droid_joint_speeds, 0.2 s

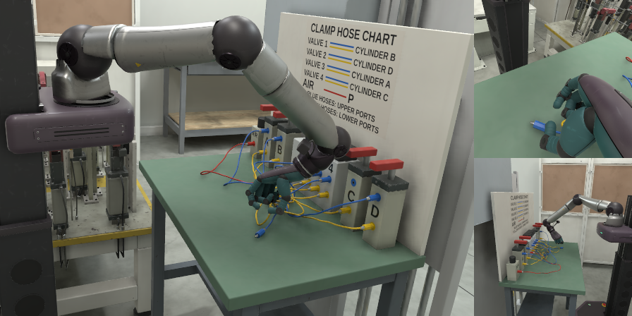R joints 51 81 41 66 146 -91 62, 410 -228 916, -38 -19 -91, -46 89 0, 11, tips 17 28 107, 17 66 108, 6 44 74, -10 40 66, -21 39 59. Torso joints 846. Base. Camera -162 -1027 1393, 49 81 -33, 86 -50 7

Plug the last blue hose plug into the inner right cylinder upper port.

[-0.02, 0.14, -0.04, -0.11, -0.05, 0.05, -0.05, 0.88, 0.000, 0.000, 0.000, 0.000, 0.000, 0.000, 0.000, 0.000, 0.000, 0.000, 0.000, 0.000, 0.000, 0.000, 0.000, 0.000, 0.000, 0.000, 0.00]
